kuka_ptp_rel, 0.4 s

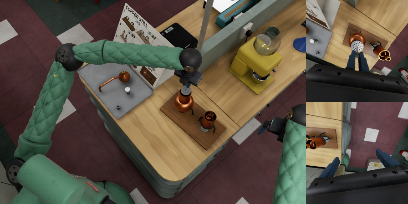R joints -10 119 26 88 119 -104 11, 639 -651 341, 0 0 -100, 0 -100 0, 110. L joints 122 3 -93 76 -63 94 -113, 728 -237 298, 8 -1 -100, -11 -99 0, 11. Torso joints 480. Camera 148 -387 1291, 39 22 -90, 47 -88 -1

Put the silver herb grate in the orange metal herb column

L: PTP_REL {A1 0.03, A2 0.68, A3 -0.61, A4 2.54, A5 -1.33, A6 -1.96, A7 1.37}
L: GRIP(0.0)
